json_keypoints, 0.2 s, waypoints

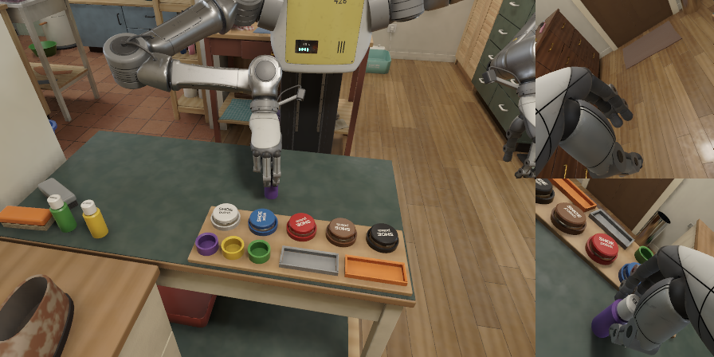R 548 -143 864, 2 0 -100, 100 2 2, 26, tips 15 30 134, 25 73 135, 6 72 135, -11 43 65. L 565 401 922, 0 0 -100, -100 -9 0, 42, tips 14 -21 135, 25 -80 135, 7 -80 135, -12 -81 131. Base. Camera 1193 -137 1376, -78 -2 -63, -2 100 0
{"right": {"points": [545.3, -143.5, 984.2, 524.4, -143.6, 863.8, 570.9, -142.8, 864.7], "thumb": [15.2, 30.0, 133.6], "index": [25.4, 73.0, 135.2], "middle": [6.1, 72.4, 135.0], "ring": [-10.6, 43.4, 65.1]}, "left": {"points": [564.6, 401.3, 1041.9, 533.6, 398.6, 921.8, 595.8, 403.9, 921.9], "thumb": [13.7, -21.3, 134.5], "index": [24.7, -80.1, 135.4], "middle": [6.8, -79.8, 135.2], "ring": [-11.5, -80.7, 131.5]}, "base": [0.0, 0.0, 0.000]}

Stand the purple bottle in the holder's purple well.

{"right": {"points": [545.3, -143.5, 984.1, 531.7, -143.5, 863.8, 563.6, -143.0, 864.4], "thumb": [16.3, 47.1, 129.3], "index": [24.2, 63.9, 133.0], "middle": [5.9, 64.6, 132.7], "ring": [-10.6, 44.4, 62.1]}, "left": {"points": [564.6, 401.3, 1041.9, 533.5, 398.6, 921.9, 595.9, 403.9, 921.9], "thumb": [13.3, -21.2, 134.5], "index": [24.6, -79.5, 135.4], "middle": [6.7, -79.7, 135.2], "ring": [-11.5, -81.3, 131.4]}}
